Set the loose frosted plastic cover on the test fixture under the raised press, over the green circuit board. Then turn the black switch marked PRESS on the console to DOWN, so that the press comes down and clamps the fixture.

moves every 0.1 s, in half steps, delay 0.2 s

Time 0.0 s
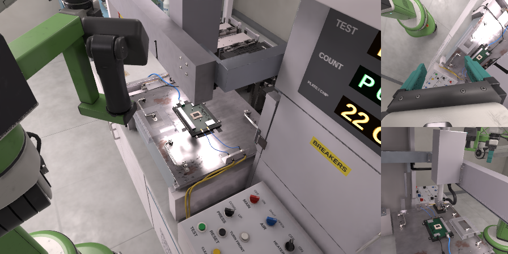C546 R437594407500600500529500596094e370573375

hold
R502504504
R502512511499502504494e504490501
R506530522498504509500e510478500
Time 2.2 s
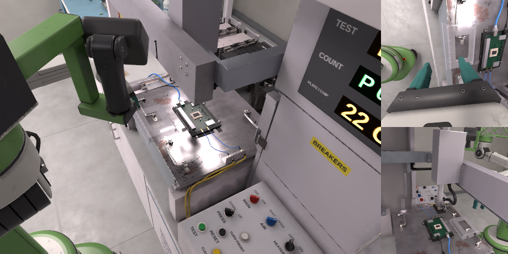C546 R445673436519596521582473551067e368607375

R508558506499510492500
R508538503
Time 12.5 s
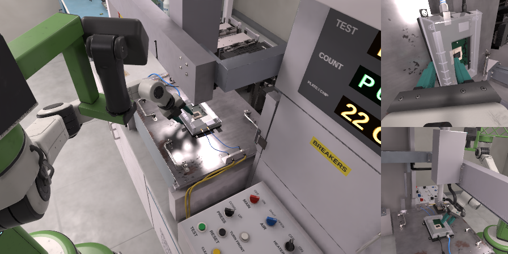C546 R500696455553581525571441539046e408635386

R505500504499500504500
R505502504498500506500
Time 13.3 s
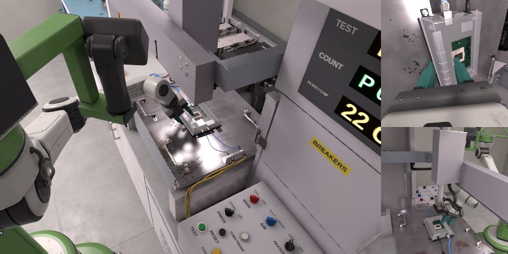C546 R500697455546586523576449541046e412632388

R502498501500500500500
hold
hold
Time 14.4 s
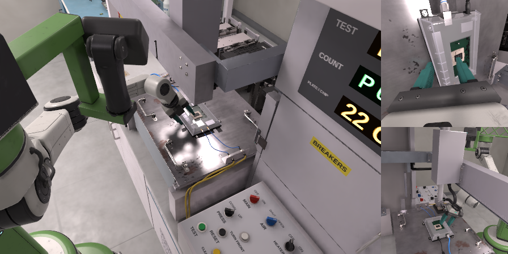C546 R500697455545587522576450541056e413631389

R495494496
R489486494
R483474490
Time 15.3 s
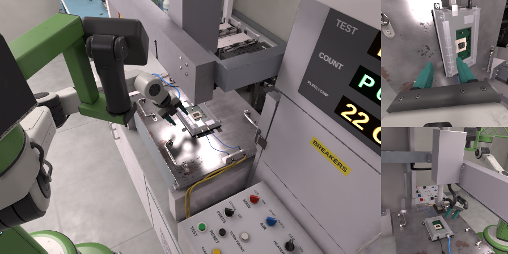C546 R492688444544587523575450543056e400627387

R492494404490486507495e473484492
R511500406488482509500
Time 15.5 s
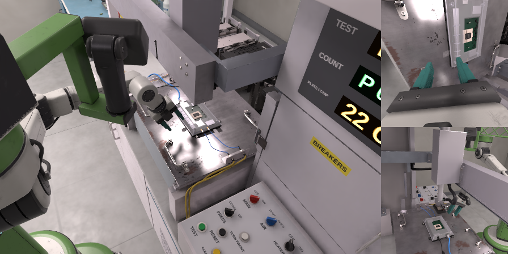C546 R488687435542588523575452546056e392626384

R524502405487478510488
R531504403486478512500
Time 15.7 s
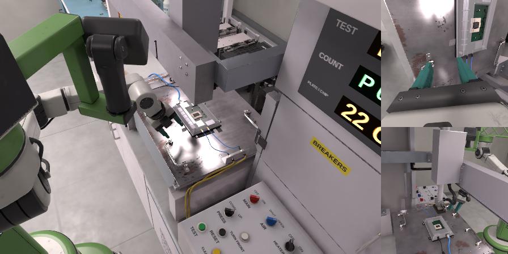C546 R488686424538590522573456552059e388625383

R532504404486476512491
R534504405486476512500
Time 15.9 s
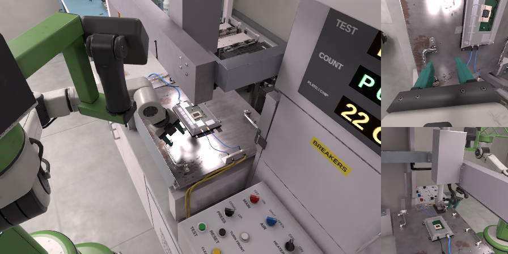C546 R492687412531593521569463562047e392624385

R538504403487476510496
R541504403487478510500
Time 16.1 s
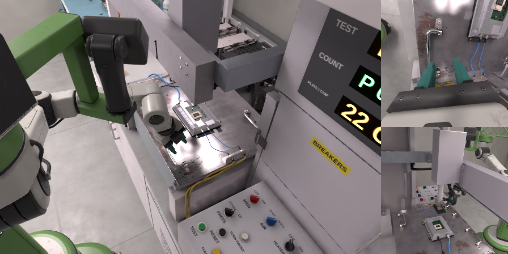C546 R494687404527594519566467568044e395625386

R545506404487478510500
R552510411487478510500e592518514
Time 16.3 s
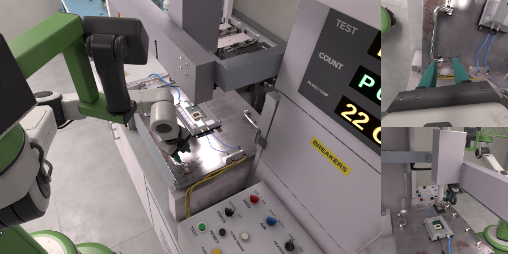C546 R498688394522596517560473575040e401626388

R561514419487478510495
R572516424487480510500
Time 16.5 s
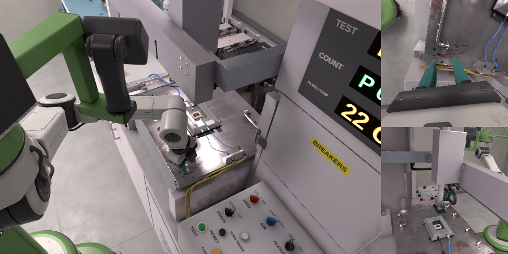C546 R504689381516598513553480582040e414630390

R577518428488480509500
R578524433491480508500
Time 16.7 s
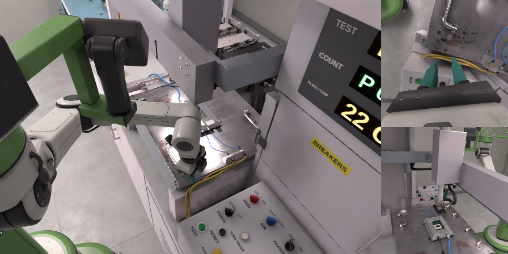C546 R510690375512599511549485586035e420631390

R579524439491482508495
R576522439490482507500
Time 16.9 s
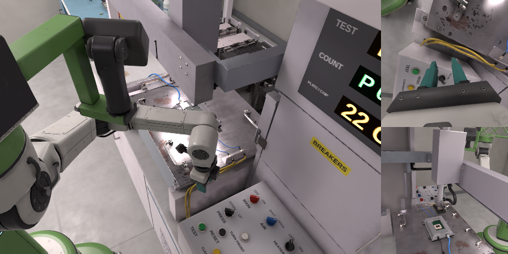C546 R520693366507600507541491591035e438635388

R569518442490484507500e587510471
R552512454494488505500
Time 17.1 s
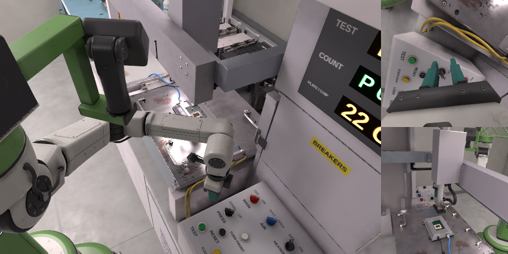C546 R527695361504600505537494593030e444637386

R536506472496492502500
R517504488
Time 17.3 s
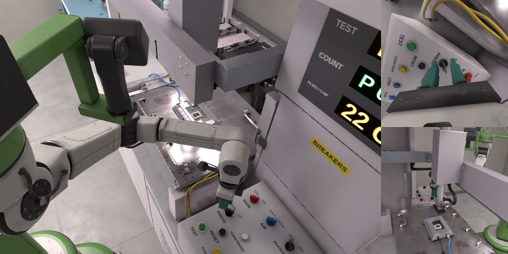C546 R535697354500600501531499595030e457638381

hold
R500500500500500500500
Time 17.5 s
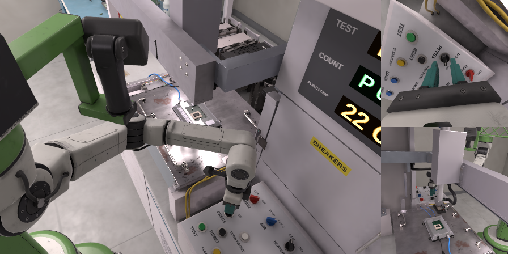C546 R537697352500600500529500596030e458638380

hold
hold
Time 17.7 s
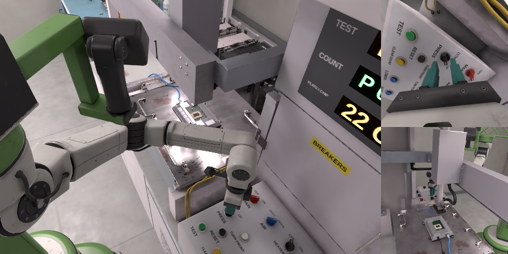C546 R537698352500600500529500596030e459638380

R500506500
R502516501500500500497
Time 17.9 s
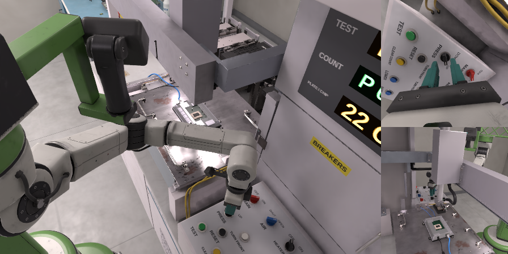C546 R537698352500600500529500596030e459638380

R502528501500500500507
R499534502
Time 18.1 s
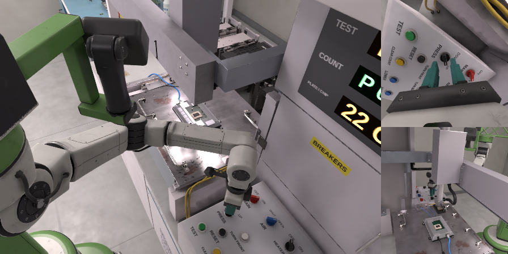C546 R537699352500600500529500596030e459639380

R499530502
R499520502
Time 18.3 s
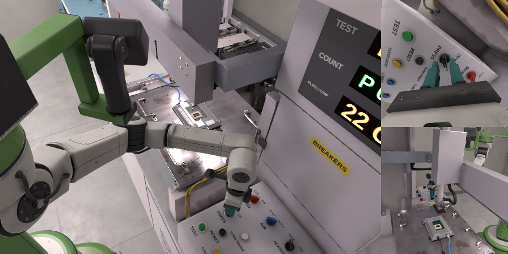C546 R537702352500600500529500596027e459640379

R500510500
R500502500
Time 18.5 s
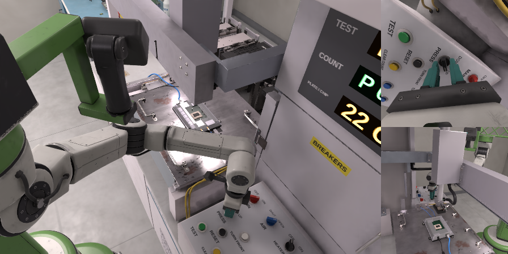C546 R537705353500600500529500596027e459642378

R500498500500500500503
R500498500500500500473
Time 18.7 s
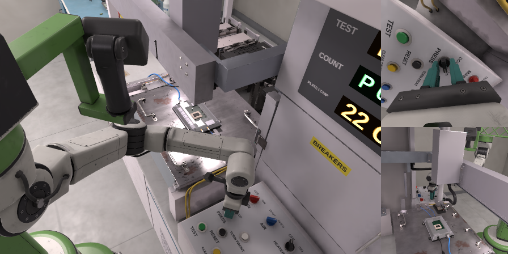C546 R537706353500600500529500596027e458642378

hold
hold
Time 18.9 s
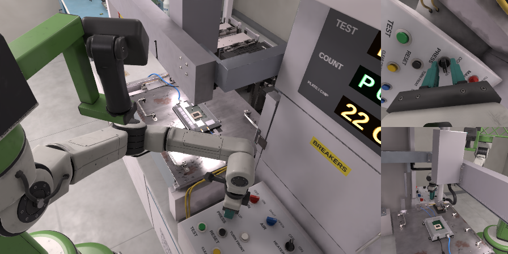C546 R537706353500600500529500596030e458642378

hold
hold
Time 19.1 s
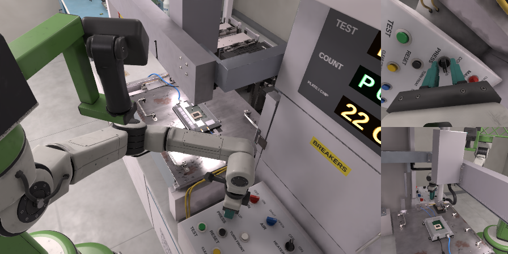C546 R537706353500600500529500596025e458642378

hold
hold
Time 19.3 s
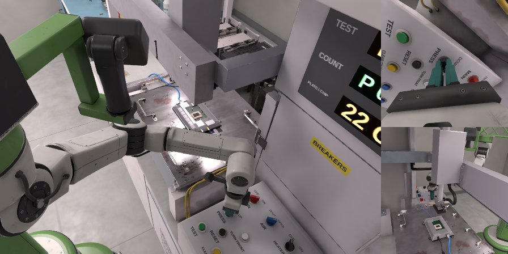C546 R537706352500600500529500596009e458642378

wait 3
R500500500500476500500
R500498500500450500500
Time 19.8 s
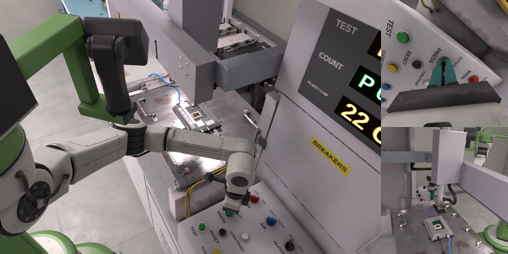C546 R537706352500600500529500596009e458642378

R500498500500428500500e496518489
R501498498500410500500e495522486
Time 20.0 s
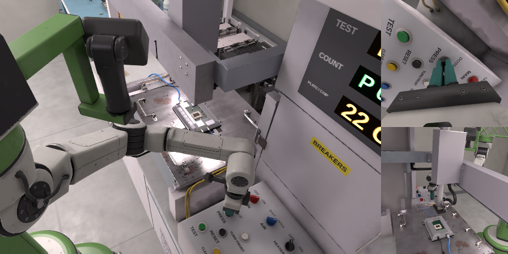C546 R537706352500600500523500597009e458643378

R501498498500398500500e493528482
R501498498500394500500e494532478
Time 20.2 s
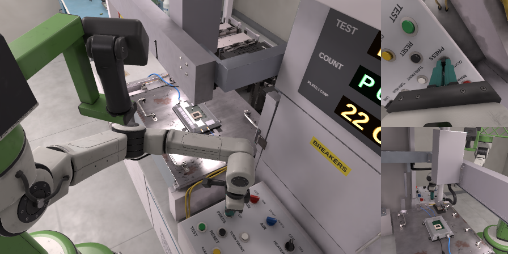C546 R537706352500600500497500600009e458645376

R501498498500394500500e495532476
R501498498500398500500e496530475
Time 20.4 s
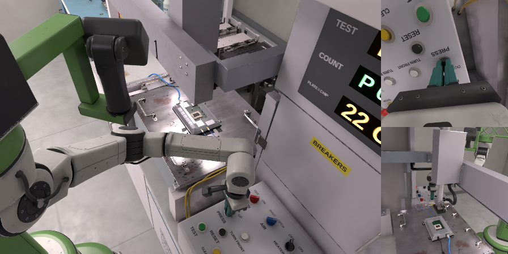C546 R537706353500600500461500592009e457648375

R501498498501414498500e497526478
R501498498501434498500
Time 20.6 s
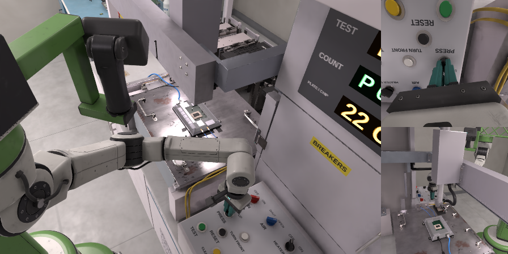C546 R537706353500600500428500570009e457651372

R501498498500464500500
R501498498500488500500
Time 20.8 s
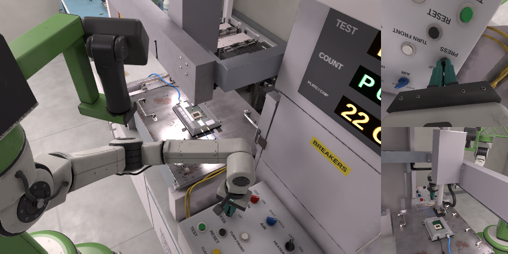C546 R537706353500600500409500543009e456654370

hold
hold
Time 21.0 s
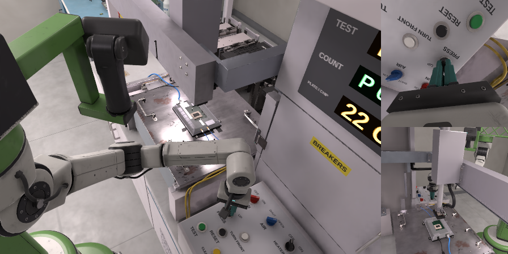C546 R537706353500600500404500528009e456656368

R501498498500496500519
hold
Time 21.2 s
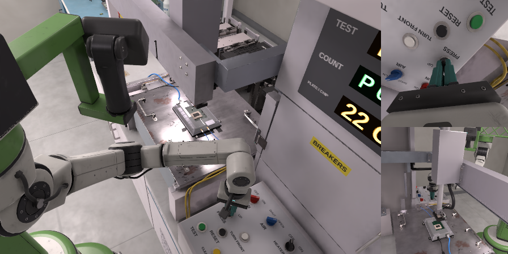C546 R537706353500600500404500528009e456656368

hold
R501498498500498500500
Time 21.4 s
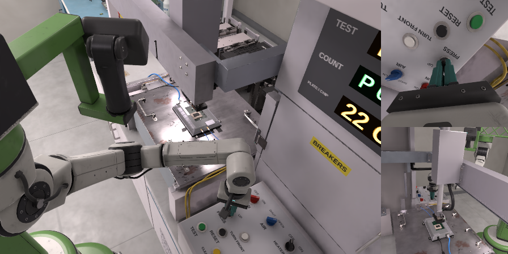C546 R537706353500600500404500528009e456656368

hold
hold
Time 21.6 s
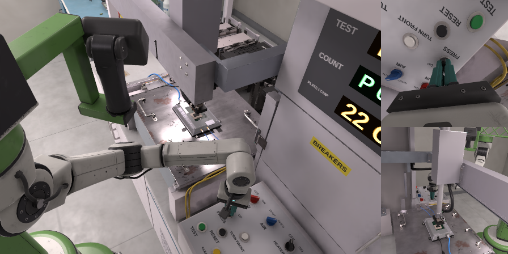C546 R537706353500600500404500528010e456656368

hold
hold
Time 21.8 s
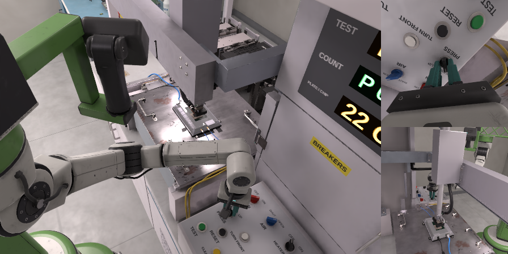C546 R537706352500600500404500528024e456656368

R500496500
R500488500
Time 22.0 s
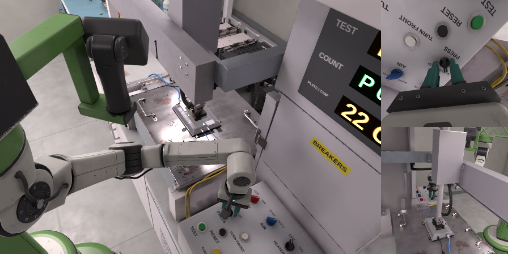C546 R537706352500600500404500527028e456656368

R500472500
R498454499500502500500
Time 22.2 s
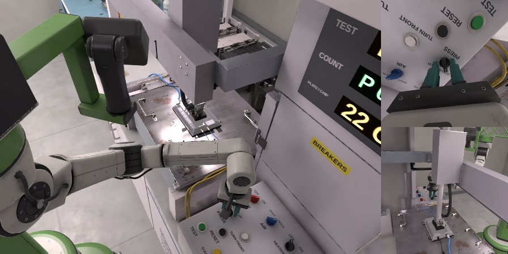C546 R537705352500600500404500527028e456656368

R497444500e508472523
R498442503e508452536
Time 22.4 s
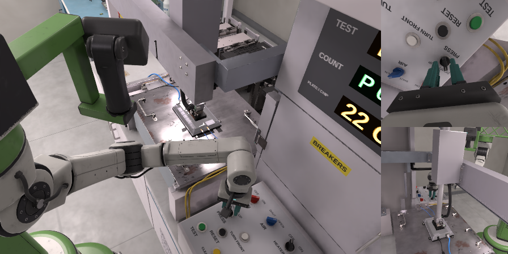C546 R537703352500600500404500527028e456655369

R498448503500502500500e508446539
R500460500e507458528
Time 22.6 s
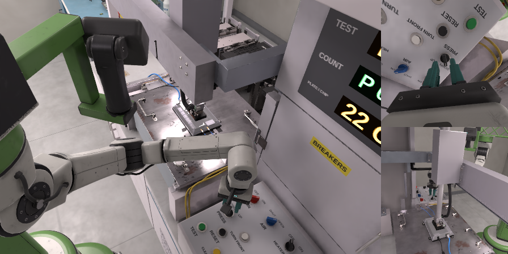C546 R537697352500600500404500528028e457652371

R501478498e506476515
R500490500
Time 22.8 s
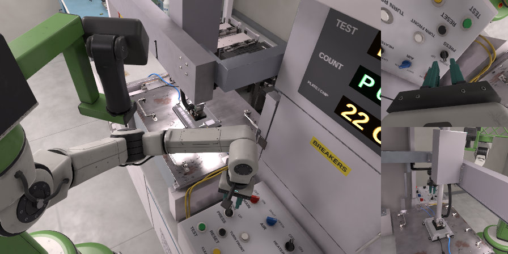C546 R537691353500600500404500528028e458646375

hold
hold
